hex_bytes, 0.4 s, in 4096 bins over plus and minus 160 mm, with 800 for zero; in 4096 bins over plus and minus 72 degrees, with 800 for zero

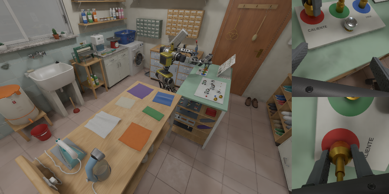R 1028 899 1916, 0 100 0, -99 0 15, 37. L 871 845 2015, 34 63 -70, -90 0 -44, 110. Base. Camera 1797, 0 63 78, 100 -1 0

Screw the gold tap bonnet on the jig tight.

8028048027FE8038FBB47800800800800800800000800800800
